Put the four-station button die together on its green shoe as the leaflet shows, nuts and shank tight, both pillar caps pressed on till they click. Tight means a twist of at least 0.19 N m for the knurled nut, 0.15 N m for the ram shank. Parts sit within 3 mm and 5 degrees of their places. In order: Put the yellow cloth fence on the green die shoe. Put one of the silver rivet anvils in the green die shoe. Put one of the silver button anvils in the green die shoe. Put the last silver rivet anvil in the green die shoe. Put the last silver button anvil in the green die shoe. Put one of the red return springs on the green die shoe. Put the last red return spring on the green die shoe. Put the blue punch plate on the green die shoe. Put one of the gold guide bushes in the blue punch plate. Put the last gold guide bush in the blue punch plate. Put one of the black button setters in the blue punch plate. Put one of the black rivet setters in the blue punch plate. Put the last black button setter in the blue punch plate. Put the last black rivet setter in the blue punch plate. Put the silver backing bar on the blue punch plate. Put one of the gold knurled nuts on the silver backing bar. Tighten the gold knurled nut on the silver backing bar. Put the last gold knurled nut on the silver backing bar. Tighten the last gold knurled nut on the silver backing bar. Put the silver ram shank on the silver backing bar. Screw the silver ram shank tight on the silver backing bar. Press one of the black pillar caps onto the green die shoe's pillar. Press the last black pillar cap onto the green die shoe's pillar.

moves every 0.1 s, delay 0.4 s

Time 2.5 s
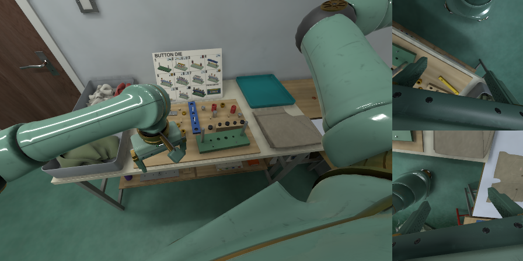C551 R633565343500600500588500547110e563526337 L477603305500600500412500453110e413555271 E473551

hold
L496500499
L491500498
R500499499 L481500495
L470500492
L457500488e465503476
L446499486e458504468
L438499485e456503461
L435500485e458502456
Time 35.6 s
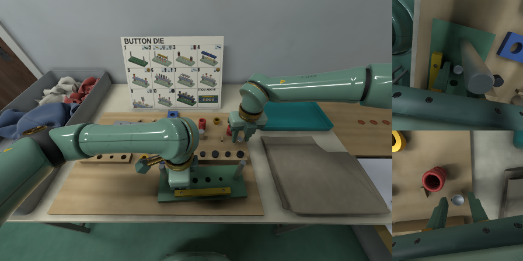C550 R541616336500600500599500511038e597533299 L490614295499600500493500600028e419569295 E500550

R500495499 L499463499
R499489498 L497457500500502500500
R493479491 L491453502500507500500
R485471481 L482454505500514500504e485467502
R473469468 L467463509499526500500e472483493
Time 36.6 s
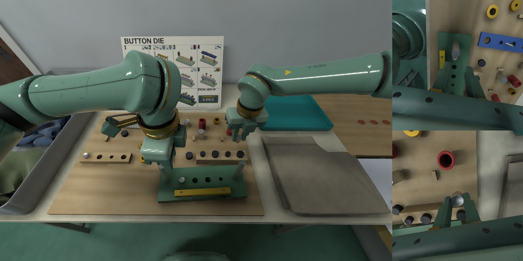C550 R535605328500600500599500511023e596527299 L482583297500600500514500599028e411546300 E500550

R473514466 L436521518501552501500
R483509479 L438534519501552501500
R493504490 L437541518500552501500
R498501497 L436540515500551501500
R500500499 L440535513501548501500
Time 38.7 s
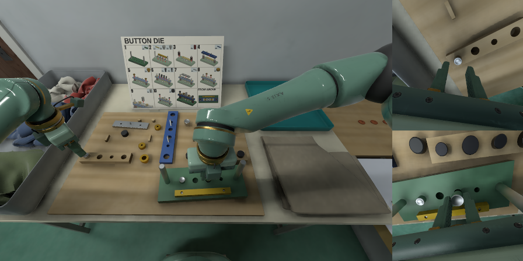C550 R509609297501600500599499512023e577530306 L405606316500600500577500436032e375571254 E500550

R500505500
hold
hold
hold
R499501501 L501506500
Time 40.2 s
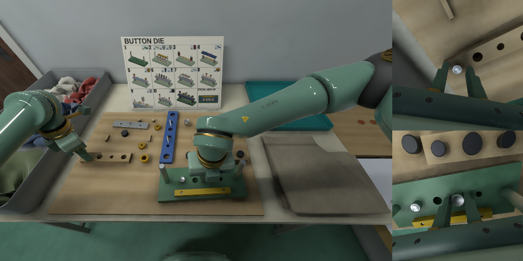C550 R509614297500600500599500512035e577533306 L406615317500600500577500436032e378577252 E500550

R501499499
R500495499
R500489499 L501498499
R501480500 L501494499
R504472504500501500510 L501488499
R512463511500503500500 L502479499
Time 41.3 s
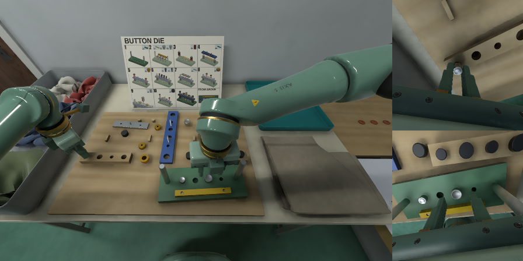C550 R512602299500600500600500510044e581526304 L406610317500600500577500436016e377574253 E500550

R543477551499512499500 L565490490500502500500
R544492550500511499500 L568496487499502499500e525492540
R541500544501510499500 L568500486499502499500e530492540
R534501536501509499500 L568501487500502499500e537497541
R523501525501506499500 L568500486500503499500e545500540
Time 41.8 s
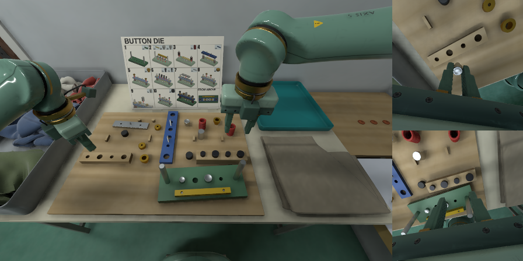C550 R530578321499600500600501493044e597513295 L424595313500600501576501435016e376563264 E500550

R513503515500504499500 L568499486500503499500
R506501507 L568498488500502499500
L568499488500502499500
R501500500501500500500 L567501489500502499500e562502524
R500500499 L566504488501502499500e563507516
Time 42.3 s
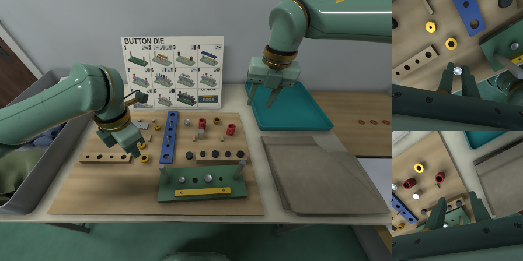C550 R548576341500600499597500476044e601514292 L459594307499600500573500432016e394560286 E500550

L566514489501502498500
L565523490500502498500
L556527491500502499500
L543525493501502499500
L526518494
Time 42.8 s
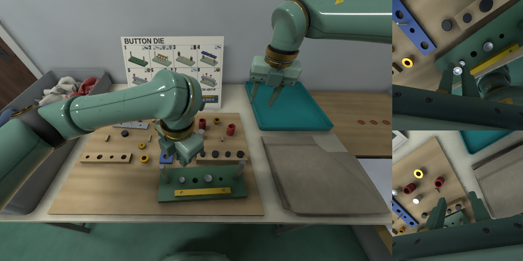C550 R550577343500600500597500475044e601514293 L494595302499600500570501429016e425559301 E500550

L513510496
hold
hold
hold
L500502500
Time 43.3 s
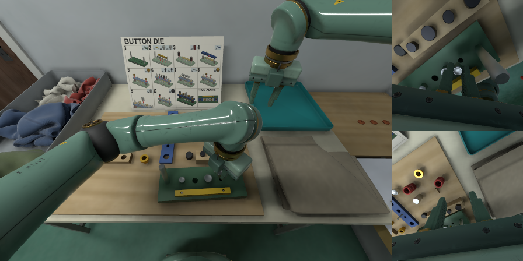C550 R549577343500600500597500475044e601514293 L518607298499600500568501427016e449568299 E500550

L500505500e500509496
L500505500
L500504500
L500503500
L501503500
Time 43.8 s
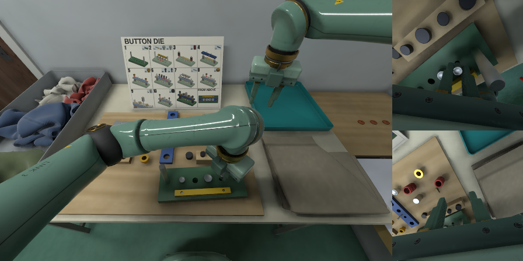C550 R549577343500600500597500475044e601514293 L520609298500600500568500427016e450570298 E500550

L501503500
L500504499
hold
hold
L500500499
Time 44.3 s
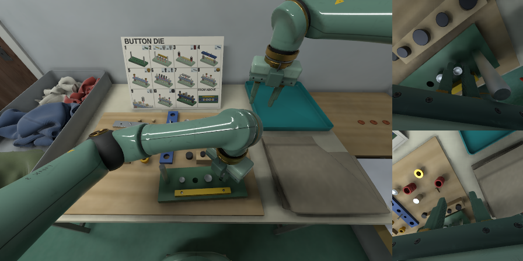C550 R550577343500600500597500475044e601514293 L520610298500600500568500427016e450573297 E500550

L499496499
L499493499
L500493499
L500496499
hold
hold
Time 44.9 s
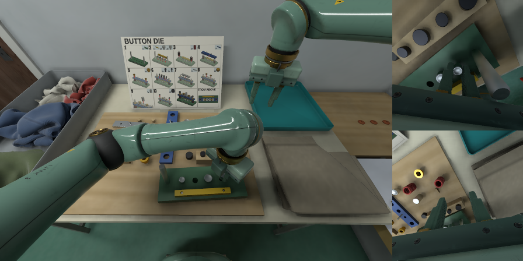C550 R549577343500600500597500475044e601514293 L520610298500600500568500427016e450572297 E500550

hold
L500502499
L500505499
L499505499
L499504500
L499503500
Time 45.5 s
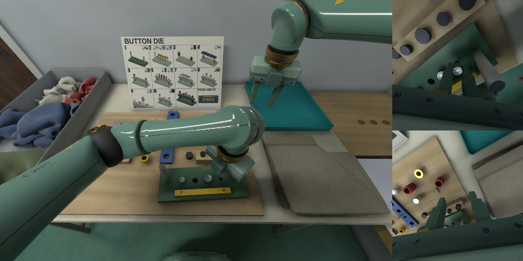C550 R549577343500600500597500475044e601514293 L520608298500600500568500427016e450571298 E500550

L499503499
hold
hold
hold
L501501500
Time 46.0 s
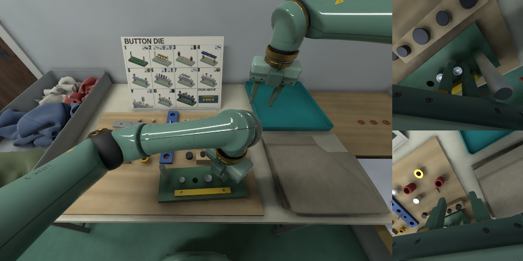C550 R550577343500600500597500475044e601514293 L520611298500600500568500427016e449573297 E500550

L501503500
L501505499
L500505499
L500503499
L500501500500500499515
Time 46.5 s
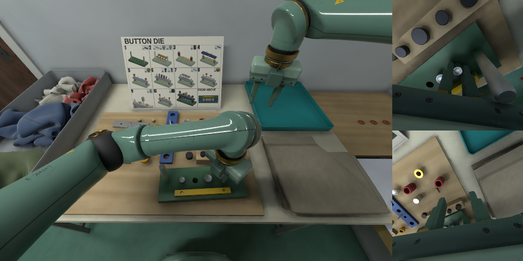C550 R550577343500600500597500475044e601514293 L520612298500600500568500427016e449573296 E500550

L500500500500500500512
L500500500500500500500
hold
L500498499
L499495499
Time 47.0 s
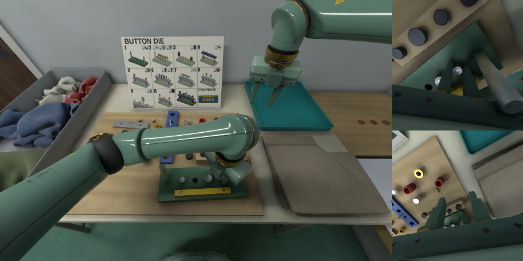C550 R549577343500600500597500475044e601514293 L520613298500600500568500427029e449575295 E500550

L499490499
L498480502
L497472507500500500510e499479511
L492472518e494480510
L486477530e488484508
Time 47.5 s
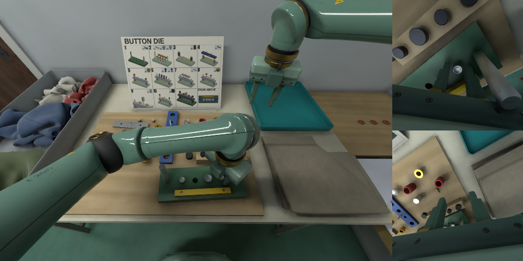C550 R549577343500600500597500475044e601514293 L519612298500600500568500427028e449574296 E500550

L478486545e484492504
L473496555
L472500559500499500500
L474500560
L474501561
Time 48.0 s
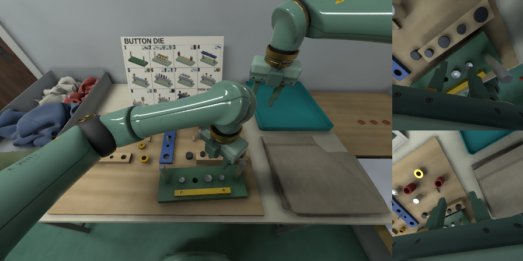C550 R549577343500600500597500475044e601514293 L515600307500600500568500427038e446565300 E500550

L473503562e510503499
L472510558502499500500e513503498
L473516550
L480514536
L488509522
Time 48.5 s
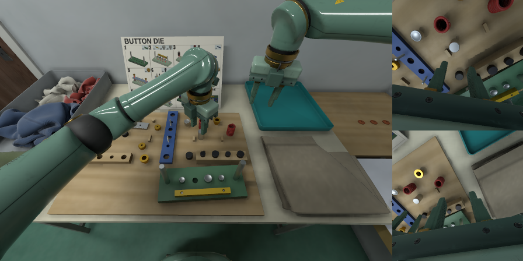C550 R549577343500600500597500475044e601514293 L500600339501600499569499427038e442565301 E500550

L495504511
hold
hold
hold
L501495499
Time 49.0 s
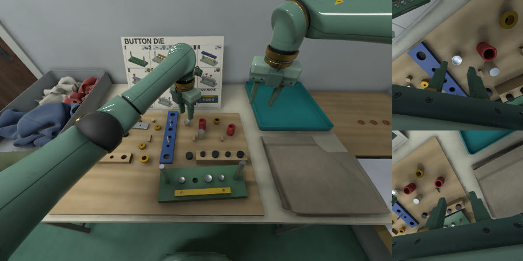C550 R549577343500600500597500475044e601514293 L490606359501600499569499428038e448563301 E500550

L501489499
L501480499
L501472498
L501463498
L501457499
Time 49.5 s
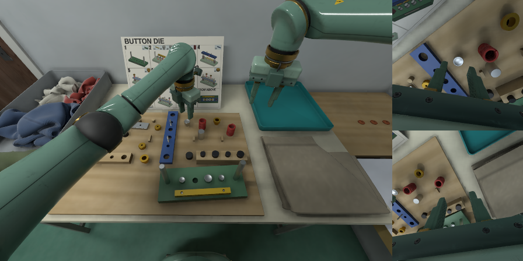C550 R549577343500600500597500475044e601514293 L490605359500600500569500428038e448563301 E500550

L501453500
L501453500e501462508
L501455500e498458506
L499461499e497462504
L499474498e499477502
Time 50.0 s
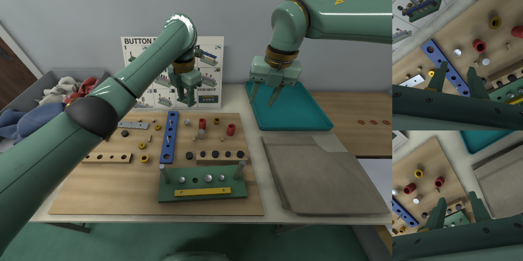C550 R550577343500600500597500475044e601514293 L490587359501600501569500428038e448555303 E500550

L499489499
hold
hold
hold
L499499499
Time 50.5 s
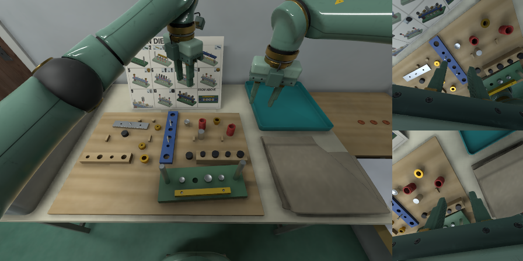C550 R549577343500600500597500475044e601514293 L490568359500600501569500428038e447537306 E500550

L498497499
L495492499502501500500e490492501
L491486498505501500500e478485501
L485484495506502500500e468479500
L479489490504502501500e461476497
L473497484e456475494
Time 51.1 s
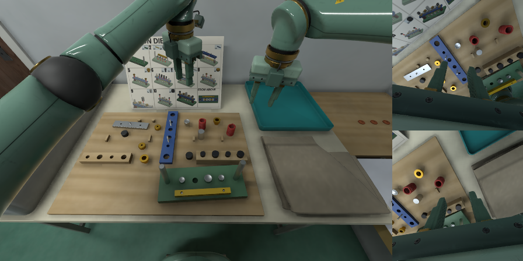C550 R549577343500600500597500475044e601514293 L490568359501600501569500428038e447537305 E500550

L470505478498500500500e456474491
L469510475495499500500e459475487
L473511476494498499500e468480488
L481509482494498499500e478490491
L490505490e489495495
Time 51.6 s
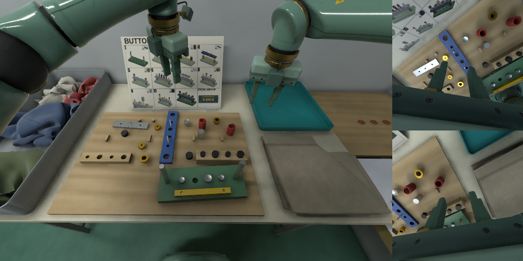C550 R550577343500600500597500475044e601514293 L480563354499600508567506426038e429527304 E500550

hold
hold
hold
hold
L502505501
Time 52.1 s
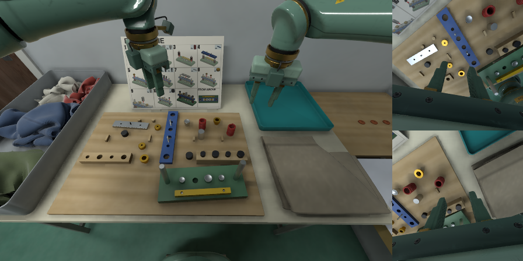C550 R550577343500600500597500475044e601514292 L470568345500600501569500428038e414519299 E500550

L505511502
L509526505
L513539508
L519548512
L525548514
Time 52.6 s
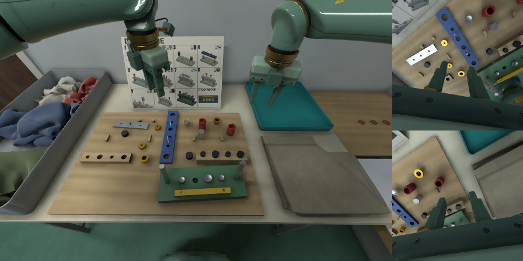C550 R550577343500600500597500475044e601514293 L470569345500600500569500428038e415519299 E500550

L528545516
L528540517e536524506
L523532515
L518524511
L512516507
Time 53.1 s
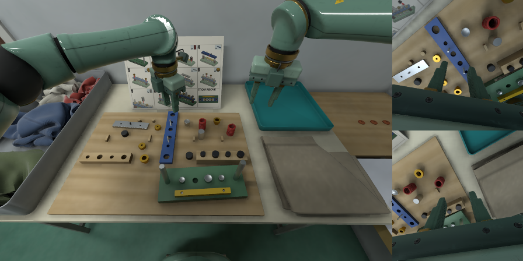C550 R550577343500600500597500475044e601514293 L480591351500600499569500428038e424532304 E500550

L508510505
hold
L501501501
hold
hold
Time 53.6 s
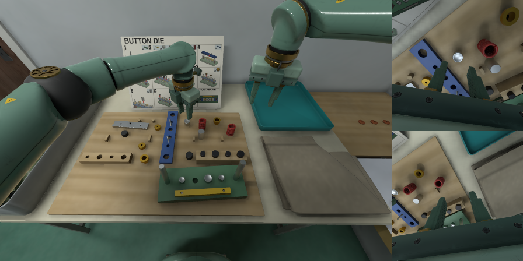C550 R549577343500600500597500475044e601514293 L489605357500600499569500428038e439542306 E500550

L500500501
L501502502
L502508502500499500500
L502515501
L500519500
L499518499
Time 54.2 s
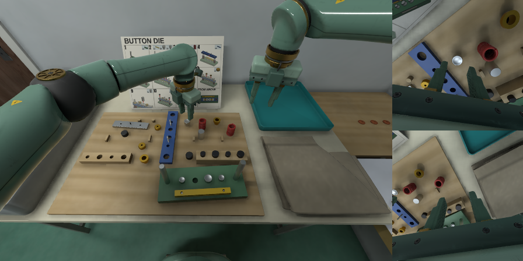C550 R549577343500600500597500475044e601514293 L490606358500600500569500428038e441543306 E500550

L499514499
L499510499
L500505500
L500503499500500500462
hold
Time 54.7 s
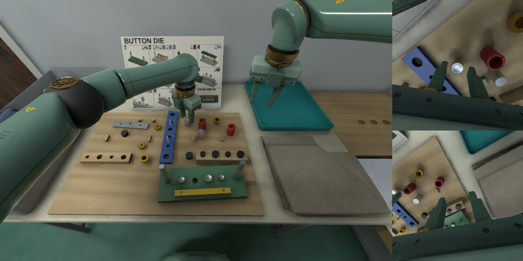C550 R549577343500600500597500475044e601514293 L490613359500600500570500428038e443547305 E500550

hold
hold
L500499500
L500495500
L500489498
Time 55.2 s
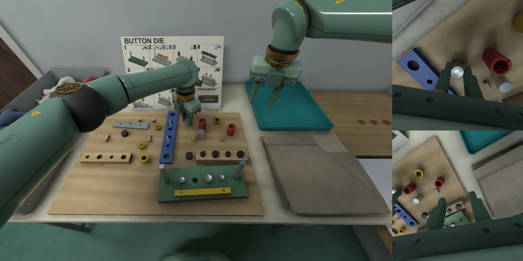C550 R549577343500600500597500475044e601514293 L490616359500600500570500428023e444549305 E500550

L501480488
L503474476e477480502
L507476458500499500500e472478501
L510484444e473481499
L510492436e477486498
L508497434e483489498
